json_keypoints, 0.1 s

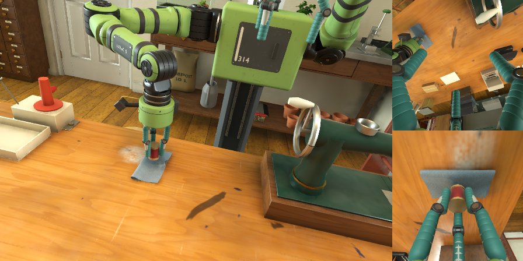R 434 -234 57, 0 0 -100, -88 -47 0, 28. L 477 -15 392, 0 0 -100, 0 100 0, 102. Camera 954 -86 472, -84 -7 -53, -17 98 13
{"right": {"points": [433.5, -233.3, 177.1, 454.7, -222.3, 57.1, 412.5, -245.0, 57.1]}, "left": {"points": [476.7, -14.5, 512.1, 476.7, 46.4, 392.1, 476.7, -75.6, 392.2]}}

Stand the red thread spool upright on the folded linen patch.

{"right": {"points": [433.0, -232.4, 165.4, 449.8, -223.8, 45.3, 416.2, -241.8, 45.4]}, "left": {"points": [476.8, -14.4, 512.1, 476.8, 46.4, 392.0, 476.8, -75.6, 392.2]}}
